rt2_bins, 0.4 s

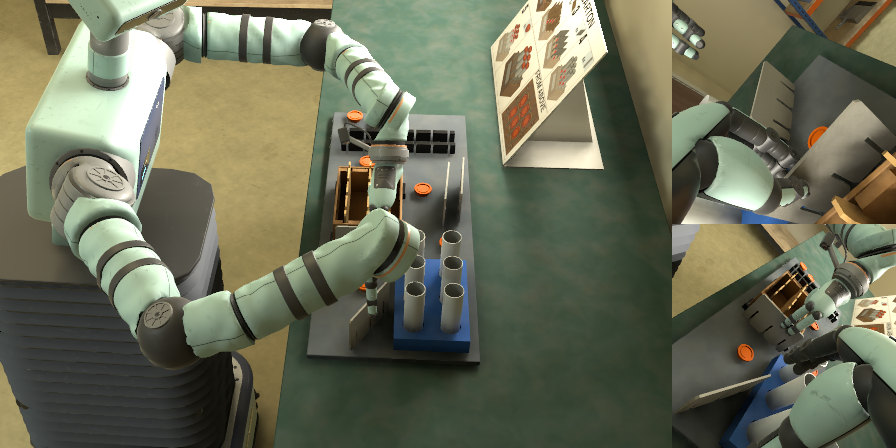R 521 -315 173, 0 0 -100, 0 100 0, 81, tips 13 -10 103, 18 89 104, 3 90 105. L 522 -105 82, 0 -7 -100, -1 100 -7, 0, tips 13 -32 105, 20 -44 105, 6 -43 106. Base. Camera 544 -1227 1146, -6 73 -68, 100 7 -2

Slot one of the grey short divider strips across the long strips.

0 128 128 128 128 128 128 0 128 128 128 128 128 128 128 128 128 127 141 183 130 129 128 255 128 128 128 128 128 128 128 128 128 128 128 128
